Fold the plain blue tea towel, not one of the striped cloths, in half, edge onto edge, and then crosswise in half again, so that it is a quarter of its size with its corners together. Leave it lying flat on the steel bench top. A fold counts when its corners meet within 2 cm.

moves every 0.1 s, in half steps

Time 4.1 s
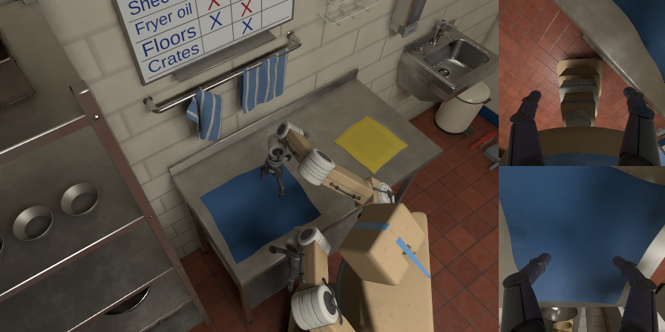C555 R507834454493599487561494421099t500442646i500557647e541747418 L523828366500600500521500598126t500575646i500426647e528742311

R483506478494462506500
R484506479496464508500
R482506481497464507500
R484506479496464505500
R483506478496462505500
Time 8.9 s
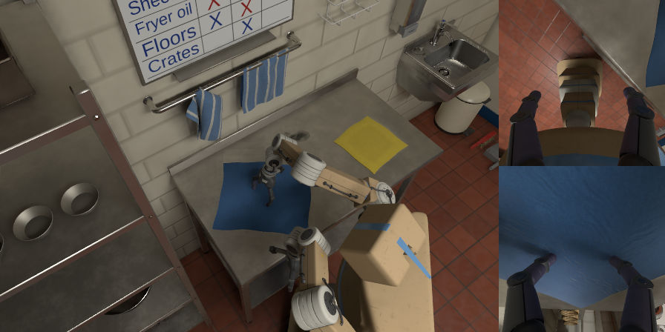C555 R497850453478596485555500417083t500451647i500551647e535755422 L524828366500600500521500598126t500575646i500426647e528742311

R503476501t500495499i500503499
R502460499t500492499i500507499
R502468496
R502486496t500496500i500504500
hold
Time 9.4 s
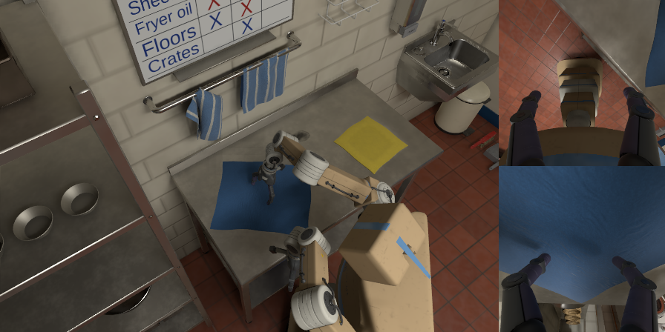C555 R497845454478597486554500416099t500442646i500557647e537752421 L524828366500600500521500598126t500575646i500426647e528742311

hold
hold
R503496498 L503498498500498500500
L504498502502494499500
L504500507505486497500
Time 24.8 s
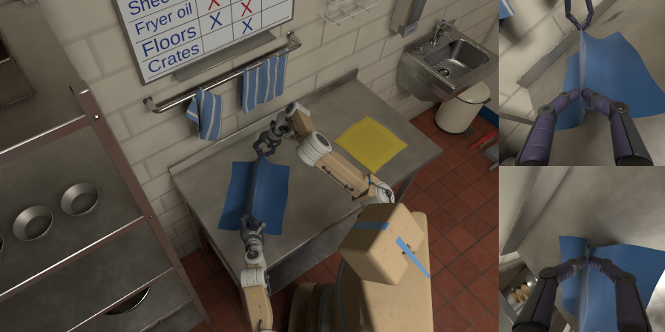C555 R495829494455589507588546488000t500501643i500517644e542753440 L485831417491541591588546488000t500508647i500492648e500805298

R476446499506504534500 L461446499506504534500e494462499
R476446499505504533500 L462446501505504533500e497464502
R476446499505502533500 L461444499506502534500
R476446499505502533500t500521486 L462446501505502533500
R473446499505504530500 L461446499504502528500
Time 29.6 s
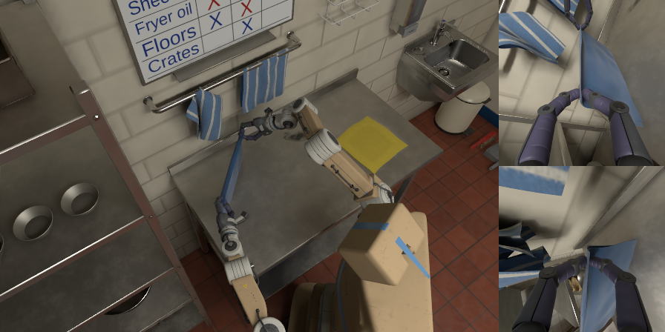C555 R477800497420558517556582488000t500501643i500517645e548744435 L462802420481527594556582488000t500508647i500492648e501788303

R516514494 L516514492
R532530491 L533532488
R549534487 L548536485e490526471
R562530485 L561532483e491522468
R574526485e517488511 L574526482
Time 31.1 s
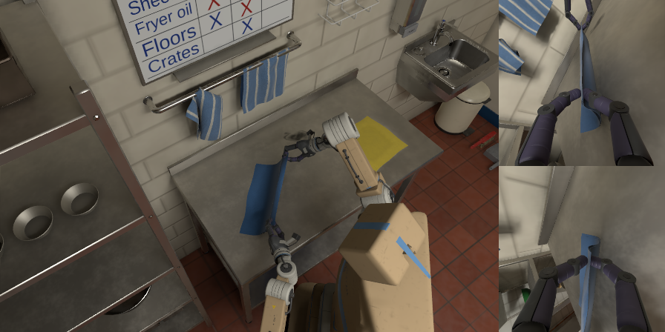C555 R524829487427567516565575486000t500501643i500517645e562739448 L508831410484531594565575487000t500508647i500492648e499810290

R544544490495500470500 L547544488493500471500
R539542491492500467500t500521486 L541542490492500467500
R533540492494500466500 L537538490494500466500
R532536493494500466500 L535538491495500467500
R529532493493500468500 L531534492495500470500
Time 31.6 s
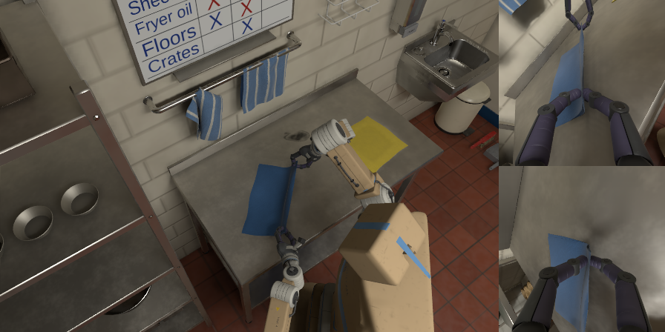C555 R534841485449586511584552482000t500501643i500517644e553743443 L519843408494540592584552483000t500508647i500492648e502817291

R527530494495500474500 L528530491495502474500
R523526494496500479500 L526526492494502477500t500471482e503510501
R516514494498500487500 L516516494
hold
L502498496500500500500
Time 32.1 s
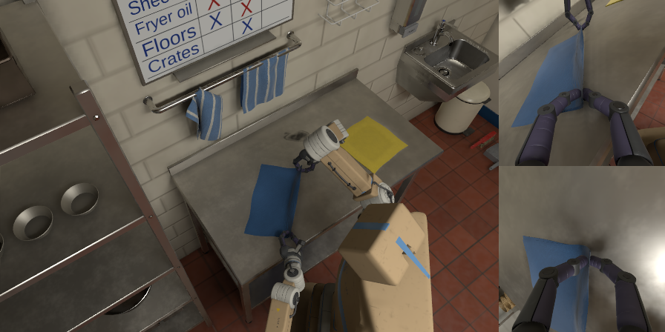C555 R539847484463593508591538481000t500501643i500517644e548747441 L524849407501543590591538481000t500507646i500492648e503820291

R502496499500500500500
hold
hold
hold
hold
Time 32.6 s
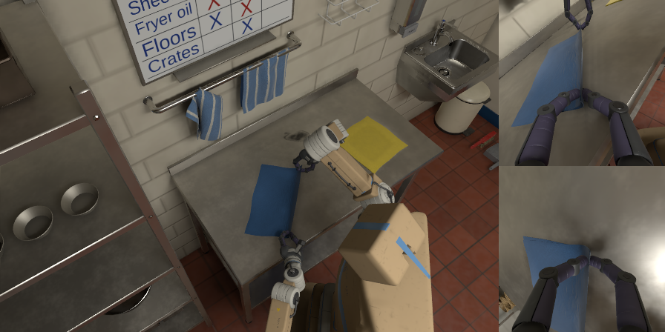C555 R539847484463593508591537480000t500501643i500517644e547747441 L524849407501543590591538481000t500506646i500491648e503820291

hold
hold
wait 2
R503498498498500494500t500515492i500472488 L503496498498500494500t500480489i500535479
R505500497498500489500t500481508i500502504e492502491 L505498497497500488500t500513505i500500501
R505500497498500487500t500441508i500543506 L505498497497500485500t500551506i500452504
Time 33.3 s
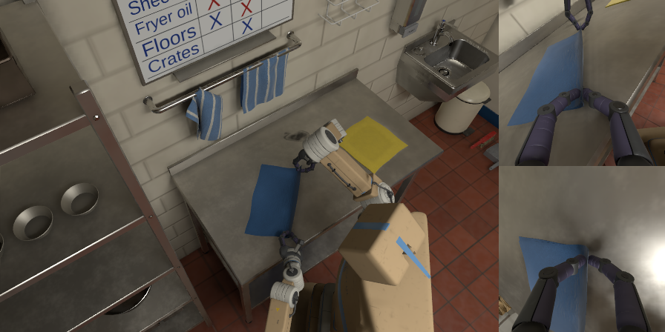C555 R539847484468595507592533480008t500492648i500517647e547747440 L524849407503545589593532480005t500512649i500491649e503820291

R504498499498500487500t500435504i500557501 L505498497497500485500t500564501i500435498
R505500497496500486500t500450495i500550496 L505498497497500485500t500549495i500442495
R508508497496500486500t500474492i500545491 L507510496496502486500t500539489
R509512499497500488500i500540488 L511512498494502487500t500532487i500490496
R509512499497500488500t500495498i500536487 L512510497495502489500t500526488i500497499
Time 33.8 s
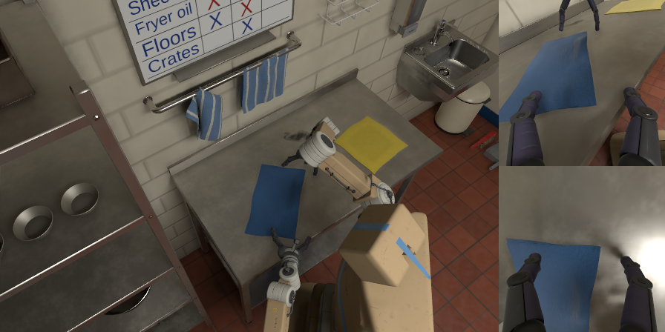C555 R540848484481598504596520479126t500426646i500578645e544749436 L525849406510546588596517480126t500580643i500427647e503820291

R511508498498500489500i500522489 L517506496496500491500t500517491
R513500494497500488500i500509494 L518500495498500489500t500501499
R519498492497500488500i500490505 L523498492497500488500t500489506
R526498492498500487500i500484508 L528498491498500487500t500486508
R531496492498500487500i500485507 L527494494498500489500t500489506
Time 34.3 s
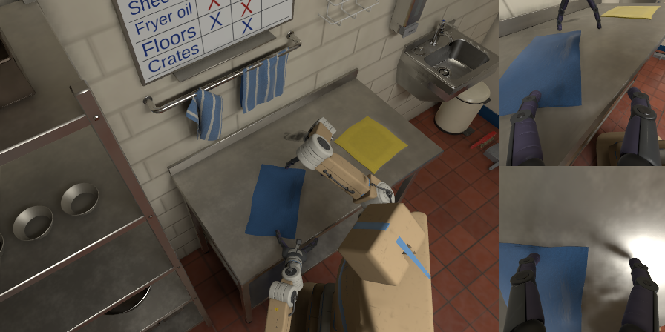C555 R545849483492600501597508479126t500425646i500580644e542751435 L531850405515547587598506480126t500578644i500426647e504822291

R531492492498498489500i500492504 L522488493498500494500
R523480494 L514474496e493482504
R514466496500500500500 L505462497502500503500e489470505
R505448497502502506500 L499450498503502508500
R498440497502500511500i500499500 L494448499502500511500
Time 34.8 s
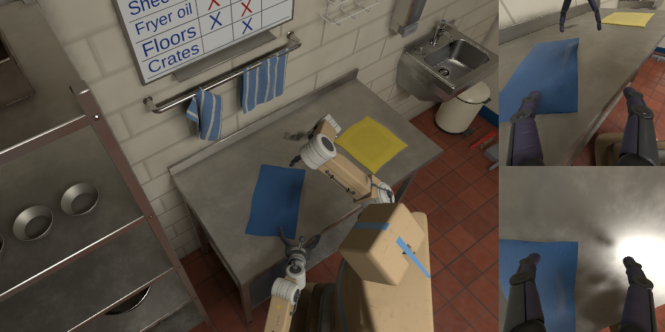C555 R549841482493600501597507479126t500426646i500575646e544747433 L533842405515546587598507479126t500574646i500426647e502817292

R496458498501500509500 L497462499501500509500
R499482498501500504500
hold
hold
R488498489499484498500t500505500i500494500
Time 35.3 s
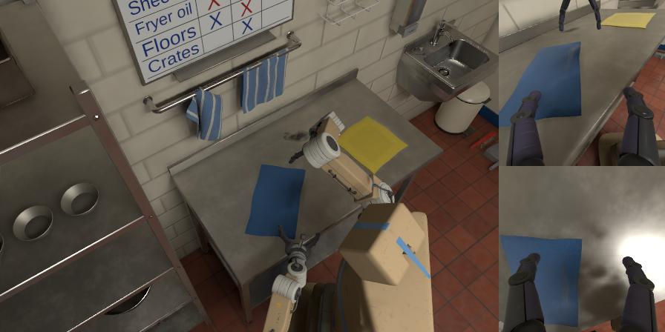C555 R548838482490599502598510480126t500426646i500573646e546744431 L532839405513547587597510480126t500574646i500426647e501813293

R474498479497470495500t500512500i500488500
R467498476496464493500t500512500i500488500
R467498476497464495500t500510500i500495500e491506487
R469496475497464495500i500496500
R469496475497464495500t500497501i500494501
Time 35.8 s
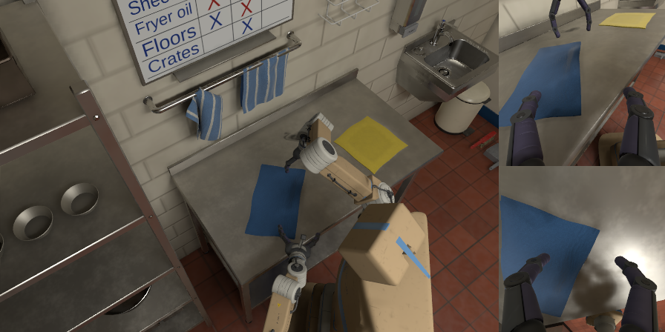C555 R539838476496600496599504513103t500441646i500560647e544746428 L532839405513547587597510480126t500574646i500426647e501813293

R469498475497464495500t500507502i500478501
R469498475497464495500t500501500i500499500
R469498475497464495500t500509500i500490500
R467496476497464495500t500498499i500509499
R469496475497464495500t500497499i500507499
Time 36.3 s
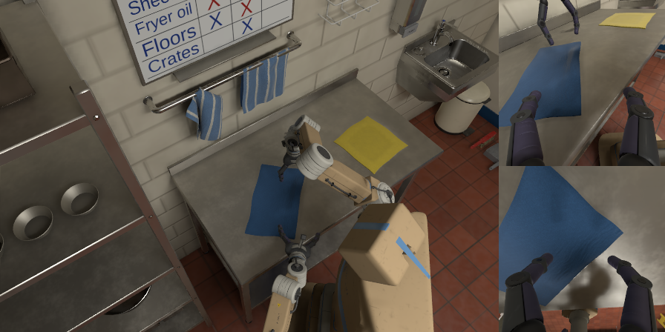C555 R530838470503600493589500545091t500444647i500552648e541749424 L532839405513547587597510480126t500574646i500426647e501813293

R469498475497464495500
R469498475497464495500
R469498475497464495500
R469498475497464495500
R469498475497464495500
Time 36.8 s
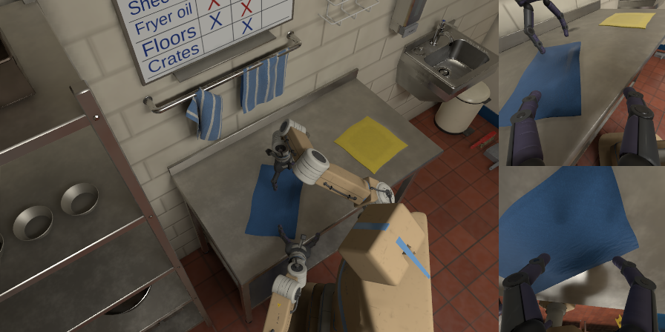C555 R522838464512599492569498572100t500441646i500557647e538752422 L532839405513547587597510480126t500574646i500426647e501813293

R469496475497466495500
R469496475495464496500e500502507
R469498475495464496500e502498511
R467498476497464495500e499506510
R467498476498466497500
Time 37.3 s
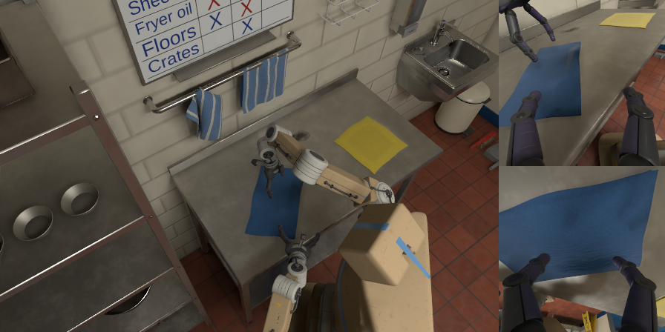C555 R513838458519598494542498591100t500441646i500557647e537753422 L532839405513547587597510480126t500574646i500426647e501813293

R468498473497464495500
R468496473497464495500
R471498474497464495500
R469498475497464495500
R472498476497468495500
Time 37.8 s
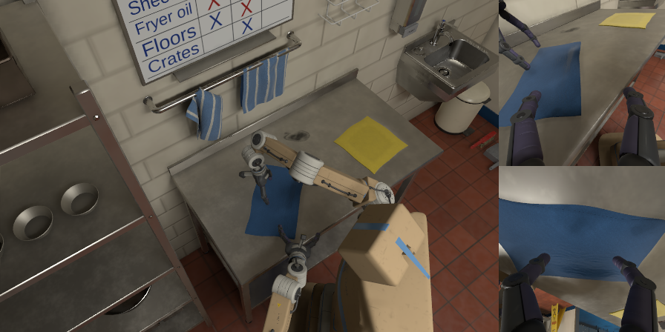C555 R504838452525597498510499599100t500441646i500557647e535758424 L532839405513547587597510480126t500574646i500426647e501813294

R483496485497480499500
R497496492498492501500
hold
hold
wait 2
R505500497
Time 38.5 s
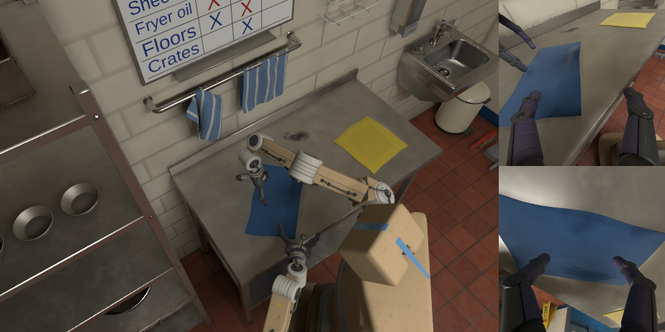C555 R502838451526597499504500600100t500441646i500557647e534759426 L532839405513547587597510480126t500574646i500426647e501813294

hold
hold
hold
R503522498502500499500
R504544499
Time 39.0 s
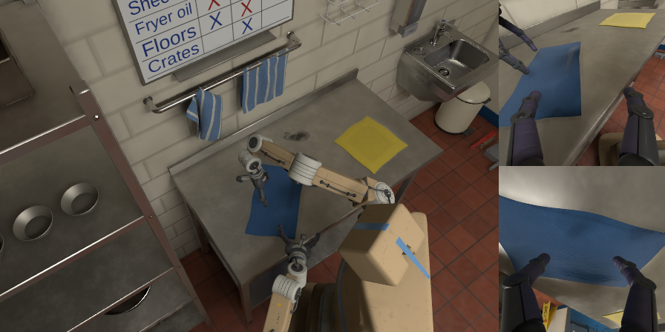C555 R502842451526597499504500600100t500441646i500557647e534760425 L532839405513547587597510480126t500574646i500426647e501813294

R506548498
R505540497500500500500
R503530498
R503522498
R503510498e498504504
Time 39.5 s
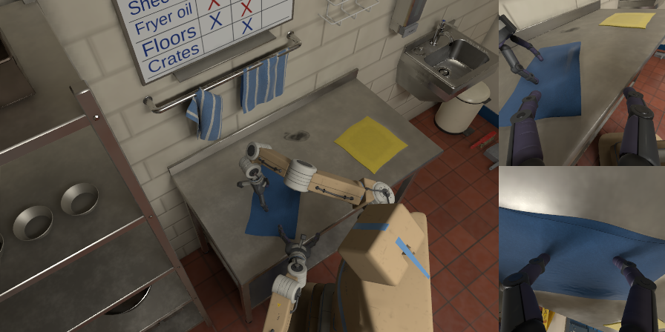C555 R502851451527596499504500600100t500441646i500558647e530766423 L532839405513547587597510480126t500574646i500426647e501813294

hold
R503502498
hold
R503502498500502500500
R502502499501514502500
R500504500501526504500t500501500
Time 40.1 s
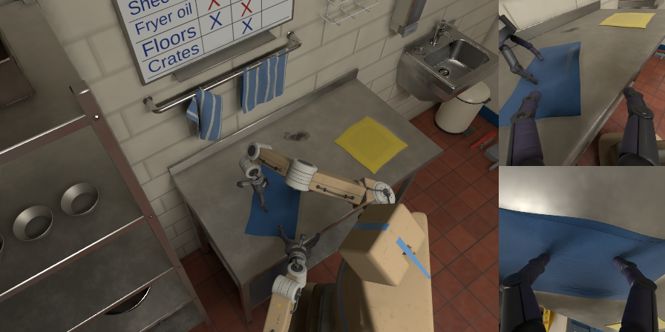C555 R502851451526597499508499600101t500441646i500558647e531765423 L532839405513547587597510480126t500574646i500426647e501813293

R501504502502534506500
R501504502502536506500
R501504502502538506500t500501500
R500504500503538505500
R500504500503538505500
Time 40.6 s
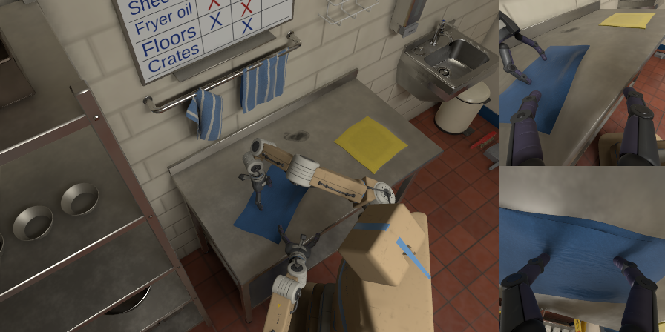C555 R501851452519598493538499593101t500441646i500558646e532763426 L532839405513547587597510480126t500574646i500426647e501813293

R501504502503538505500e500502500
R501504502506538506500
R500504500506538506500e496506493
R500504500505540504500
R500504500505540504500
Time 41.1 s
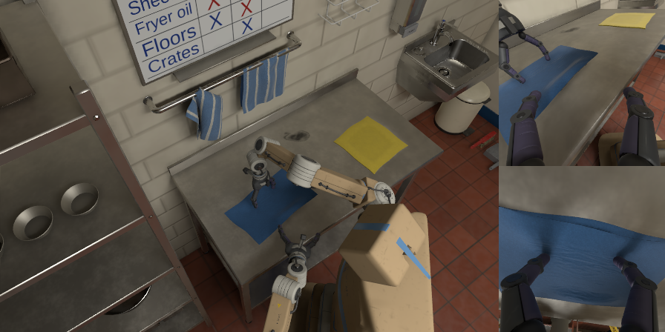C555 R500851452512599491566499575101t500441646i500558646e533762424 L532839405513547587597510480126t500574646i500426647e501813293

R500504500505538504500t500501501
R500504500505538504500e496504491
R500504500507538503500t500501501
R502504499507538503500
R502504499506538501500
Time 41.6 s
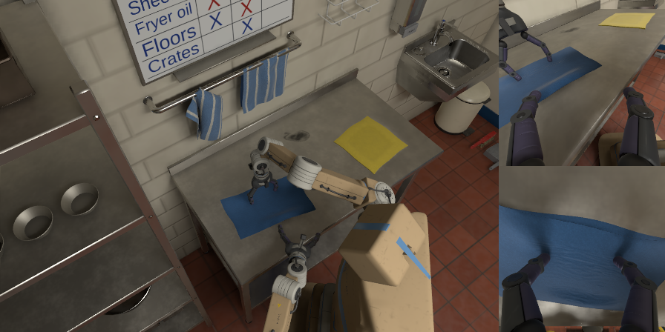C555 R499851453505600492587500549101t500441646i500558646e533760421 L532839405513547587597510480126t500574646i500426647e501813293

R500504500506538501500i500499501
R498504501506540501500
R499504498507540500500
R499504498507538500500
R499504498507538500500
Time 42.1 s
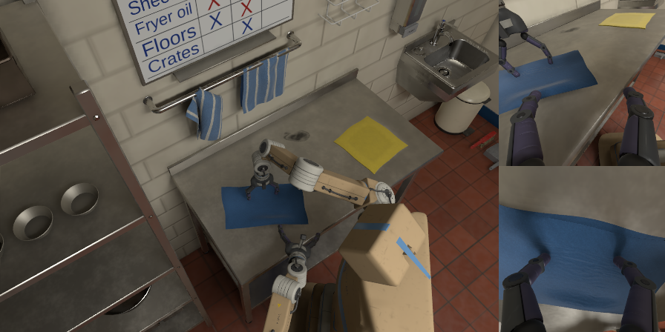C555 R498851454501600497599499517100t500442646i500559647e534758418 L532839405513547587597510480126t500574646i500426647e501813293

R500504500507538500500
R500504500506536501500
R501500497503524501500i500498500
R502492496
R503474498
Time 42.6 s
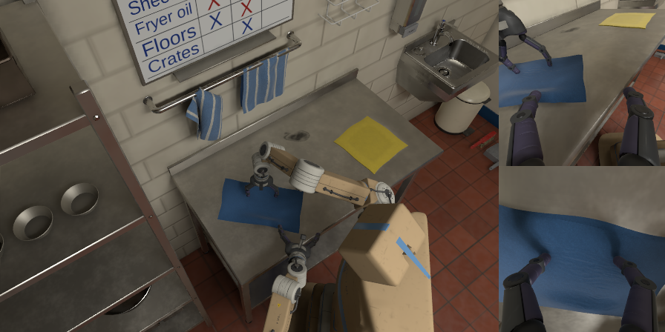C555 R498850454501600500600499494099t500442647i500558647e534757416 L532839405513547587597510480126t500574646i500426647e501813293

R503460498i500499500
R502468496t500499500i500501500
hold
hold
hold
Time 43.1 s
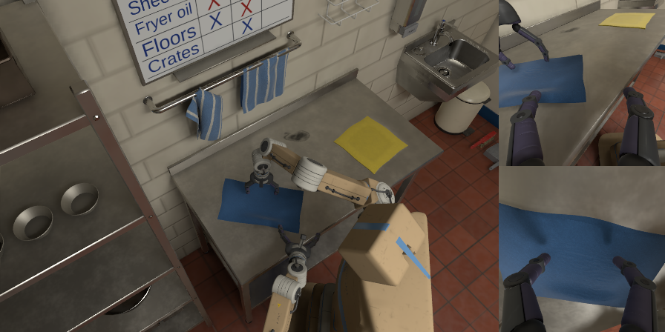C555 R498845454500600500600500493100t500442647i500558647e536754416 L532839405513547587597510480126t500574646i500426647e501813293

hold
hold
hold
R502496499
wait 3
R501494502500502500500t500505500i500490500 L475498509t500488500i500512500
R503490508500504500500 L449500522501500497500
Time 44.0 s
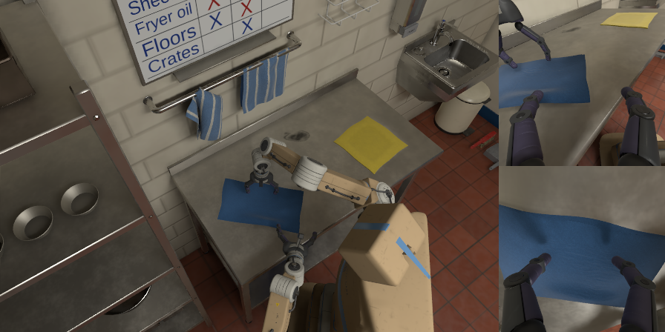C555 R498844454500600500600500492093t500444647i500553647e536754417 L528839407513547587597510480117t500567647i500433647e501813294

R504490509500506500500i500496500 L438500526499498496500t500490499i500511499e505508511
R505490511500506500500i500497500 L437500528499498496500t500493499i500510499e508512519
R504488509t500501500 L438500526499498496500t500494500i500511500e510512522
R504488509501504502500t500502500 L439500528499498496500t500494500i500511500e509504528
R504490509501506502500t500504500 L440500525499498496500t500494500i500505500
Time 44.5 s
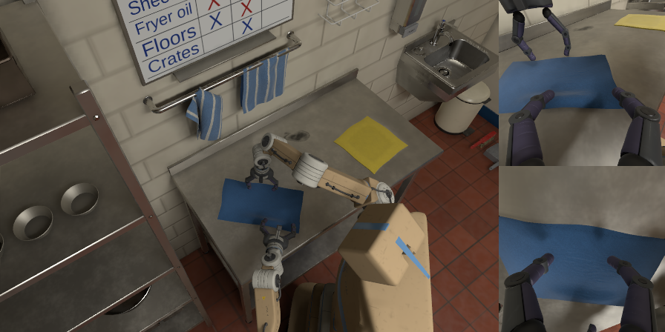C555 R498842458500600500599500488085t500448647i500548647e537753419 L512840415515547587598505480089t500555646i500450647e503815299

R504490509500506500500t500502500i500497500 L440500525499498496500t500493500i500504500
R504488509500506500500t500507500i500488500e495508511 L440500525t500501500i500506500
R506490508t500501500i500497500e492512510 L438500526501498497500t500492501i500521499
R504490509502504499500t500501500i500503500 L438500526499498496500t500498500i500499500
R504490509500506500500 L444500525499498496500t500497499i500494500
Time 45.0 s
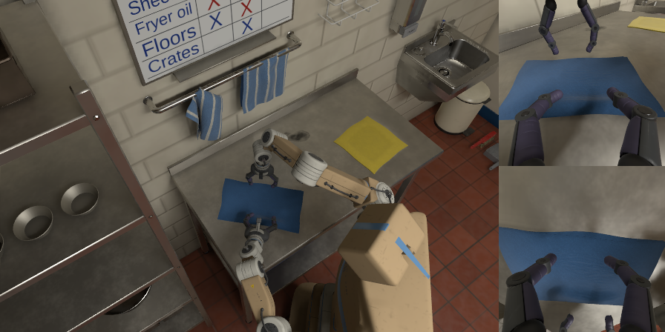C555 R499840461500600500599500483077t500451647i500545647e537754421 L495841423517547587598501481073t500548647i500459647e505808309

L464500514i500490500
hold
hold
hold
R504518495502502499500 L502520499504500499500
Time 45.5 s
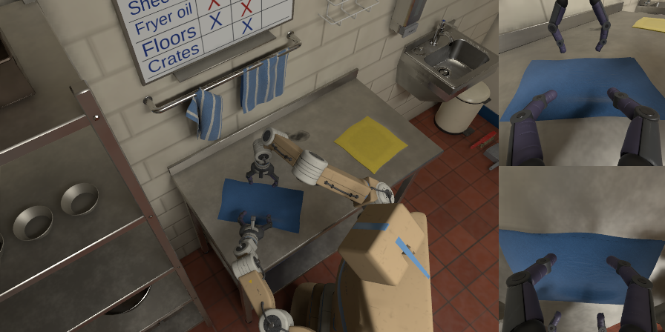C555 R499840461500600500598500482080t500451647i500547647e537753421 L492841425516546587598500482080t500548646i500452646e507805314

R504540492 L502540503506502498500
R503544491500502500500 L502544503506502498500
R503536493500502500500 L503538501504502499500
R504528495500502500500 L503528498
R502520496 L502520496
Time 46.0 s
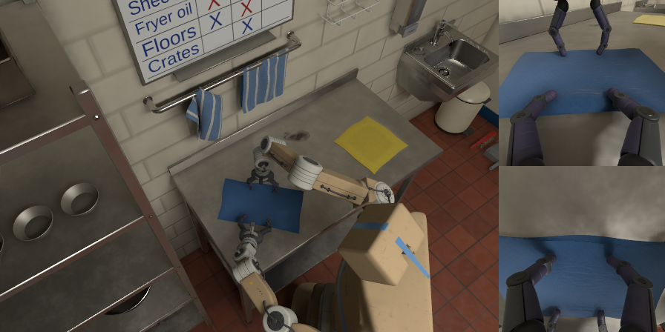C555 R499850460500600500598500480080t500452647i500548647e534759420 L492852426518543589598500480080t500548646i500452646e510810317

R503510498 L502510496
Rt500500499
Lt500500501
hold
Rt500505500i500494500 Lt500494500i500505500
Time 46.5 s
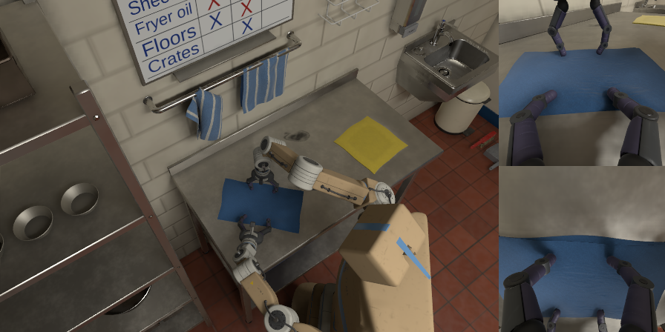C555 R499851460501600500598499480080t500451645i500548646e533759421 L492852426518542589598500480080t500548646i500452646e511810318

Lt500495500
Rt500505501i500494501 Li500505500
Rt500505501i500494501 Lt500497500i500506500
Ri500494501
Lt500497500i500506500
Rt500504500i500494501 Lt500495500
Li500505500
Rt500499500 Lt500495500i500505500
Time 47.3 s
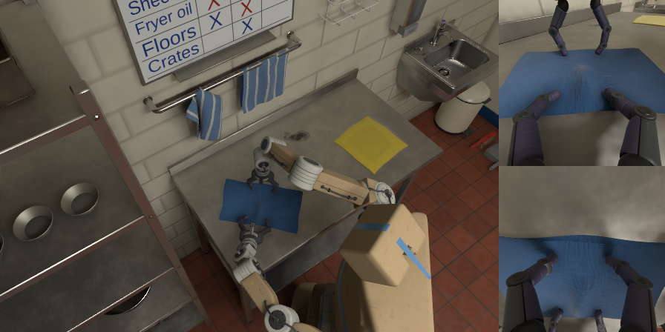C555 R499851460501600500598500480073t500455646i500544646e533759420 L492852426518542589598500480067t500543646i500459646e511810318

Rt500505500i500492500 Lt500495500i500505500
Rt500517498i500475497 Lt500495500i500505500
Rt500529495i500461490 Lt500495500
Rt500532492i500458486 Lt500495500i500500501
Rt500528492i500467487 Lt500495500
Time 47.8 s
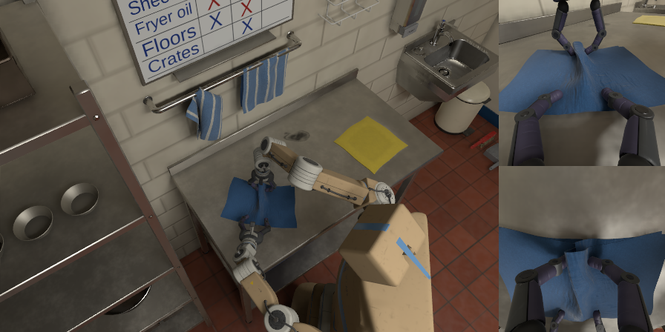C555 R499851460500600500598500480014t500480641i500511639e533759420 L491852426518542589598500480060t500538646i500462646e511810318

Rt500521494i500478492 Lt500495500
Rt500517495i500482494 Lt500495500i500499500
Rt500517494i500480491 Lt500495500
Rt500518492i500478489 Lt500495500
Rt500519491i500477488 Lt500495500
Lt500495500
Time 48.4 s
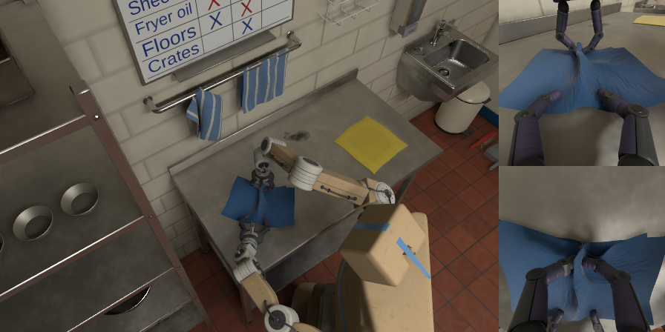C555 R499851460500600500598500480001t500488642i500506640e533759420 L492852426518542589598500480054t500531646i500460646e511811318

Rt500519491i500476487 Lt500495500
Lt500494500
Rt500520491 Lt500494500
Rt500520490 Lt500494499
Ri500475486 Lt500493499
Ri500474486
Lt500494500
Lt500494500
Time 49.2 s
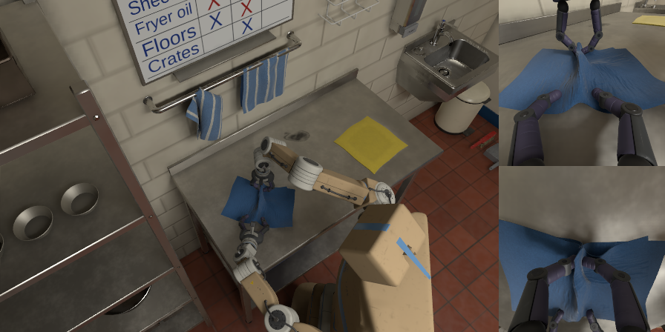C555 R499851460500600500598500480001t500489643i500506641e533759420 L492852426518542589598500480047t500523647i500460646e511811318

Lt500494500
Lt500493499
Rt500521489 Lt500493499
Lt500493499
Lt500494499
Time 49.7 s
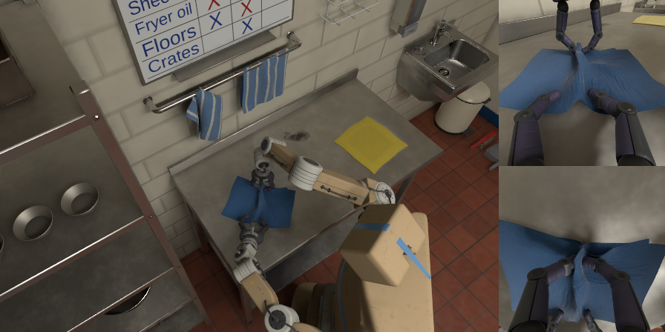C555 R499851460500600500598500480001t500489643i500506641e533759420 L492852426518542589598500480040t500516646i500460646e511810318

Lt500494499
Lt500494500
hold
Lt500494500
Lt500493499
Lt500497499
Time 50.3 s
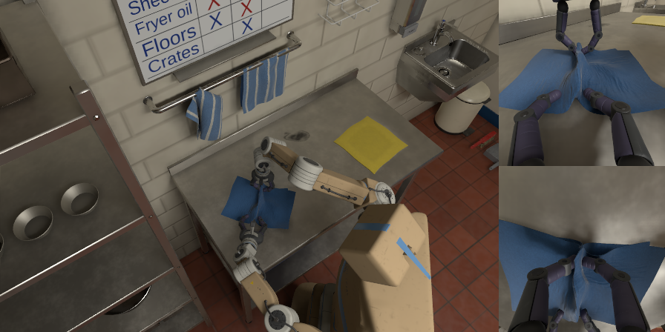C555 R499851460500600500598500480001t500489643i500506641e533759420 L492852426518542589598500480034t500510647i500459647e511810318

Lt500488494i500517497
Lt500479489i500534492
Lt500473484i500543485
L504504495t500478487i500535486
Lt500478488i500532487
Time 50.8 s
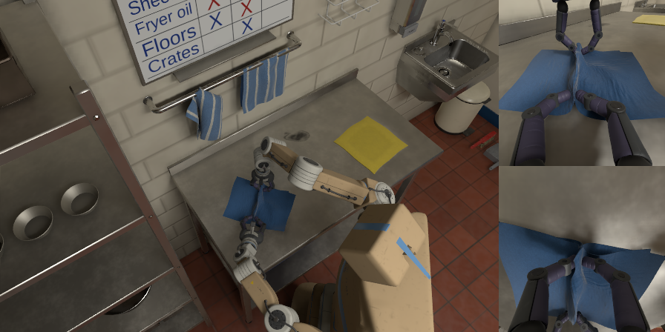C555 R499851460500600500598500480001t500489643i500506641e533759420 L492852426518542589598501479005t500497642i500476644e511810318

L503506493499498498500i500532487
Lt500479487i500533486
Lt500479486i500534485
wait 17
R503502501 L500506493
R503496501 L500500493
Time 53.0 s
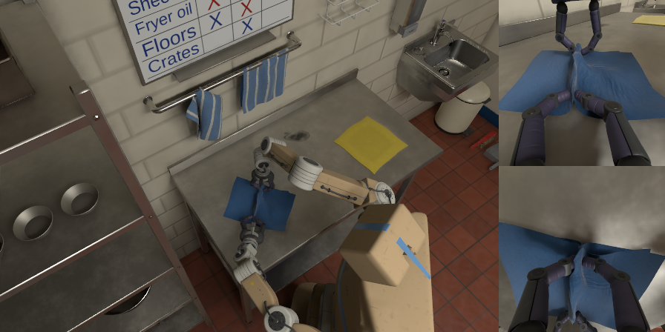C555 R499851460500600500598500480000t500489643i500506641e533759420 L492852426518541589598501480004t500496643i500476644e511811317

R502490499 L500492493
R502482499i500474485 L501486494i500534485
R502476499 L503480493
R503466498i500474484 L503468493t500481487
R503460498t500522488 L504460495
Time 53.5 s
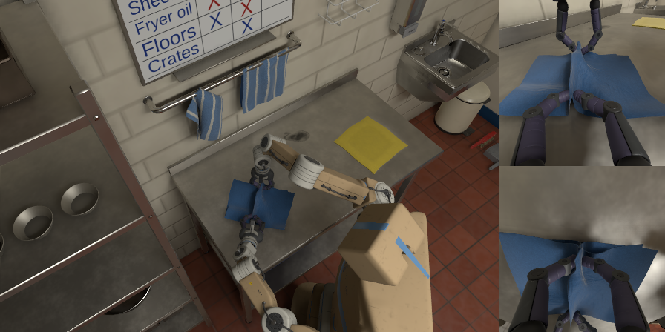C555 R499847460501600500598500480000t500488644i500505641e535757420 L491847426518542589598500480001t500495642i500477644e509809316

R503470498 L504470495
Li500534484
hold
R503498498
hold
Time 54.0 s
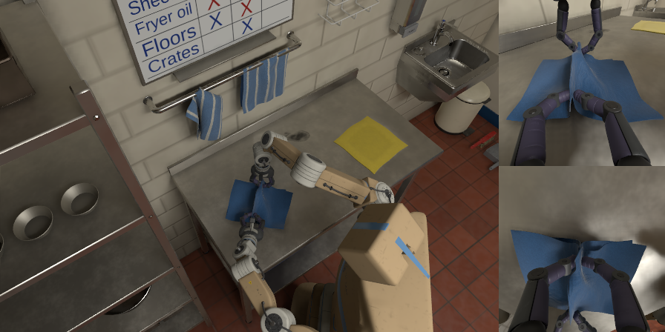C555 R499843460501600500598499480000t500488644i500505641e536755420 L492844426518542589598500480001t500495643i500477645e509808315

R501494497 L502496496
R491488501 L497488495
R482480505 L492478496
R477474506 L489474498
R479474504e498510530 L489476498
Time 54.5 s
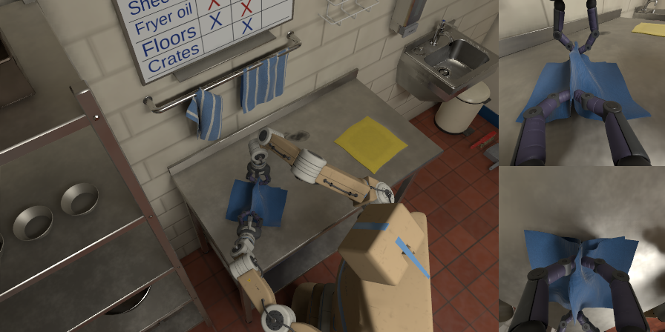C555 R494839462501600500598499480000t500488644i500505641e537754424 L489840426518542589598500480001t500495643i500477645e509805317

R488484501 L495482496500502500500
hold
L503496493500500500500
R503496498
hold
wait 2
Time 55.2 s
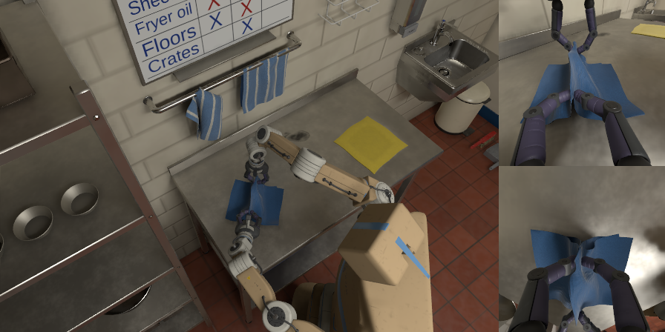C555 R493838462501600500598499480000t500488644i500505641e536755425 L488839426519542589598500479001t500495643i500477645e510802319

R505506497499500503500 L506506494
R507514496 L508514490500498500500
R507520496 L508520490
R507520496 L508520490
R507522496 L509520492
